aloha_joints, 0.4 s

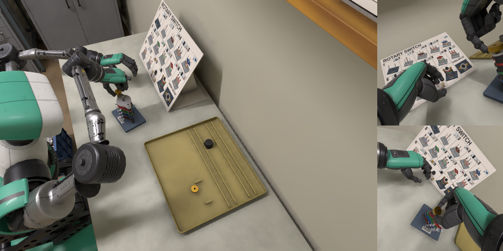R joints 152 14 -86 100 92 -85 75, 486 105 132, 0 0 -100, 97 25 0, 13, tips 14 26 124, 15 64 126, 7 45 70, -10 42 62, -22 41 56. L joints 112 98 -78 134 76 -21 34, 569 224 78, 50 -43 -75, -75 22 -63, 20, tips 15 -30 124, 21 -64 125, 4 -65 125, -12 -65 122, -27 -67 109. Torso joints 48. Base. Camera 432 -577 806, 27 51 -82, 89 -45 2
[1.963, 1.703, -1.353, 2.335, 1.323, -0.362, 0.596, 0.21, 0.015, -0.030, 0.124, 0.021, -0.064, 0.125, 0.004, -0.065, 0.125, -0.012, -0.065, 0.122, -0.027, -0.067, 0.109, 2.650, 0.236, -1.505, 1.752, 1.598, -1.484, 1.310, 0.14, 0.014, 0.026, 0.124, 0.015, 0.064, 0.126, 0.007, 0.045, 0.070, -0.010, 0.042, 0.062, -0.022, 0.041, 0.056, 0.048, 0.000, 0.000, 0.000]

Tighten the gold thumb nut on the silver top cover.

[1.963, 1.703, -1.354, 2.335, 1.323, -0.362, 0.596, 0.21, 0.015, -0.029, 0.124, 0.021, -0.064, 0.125, 0.004, -0.064, 0.125, -0.012, -0.065, 0.122, -0.027, -0.067, 0.109, 2.650, 0.235, -1.506, 1.751, 1.597, -1.484, 1.311, 0.10, -0.001, 0.030, 0.125, 0.030, 0.060, 0.126, 0.007, 0.045, 0.070, -0.010, 0.042, 0.062, -0.021, 0.041, 0.056, 0.048, 0.000, 0.000, 0.000]
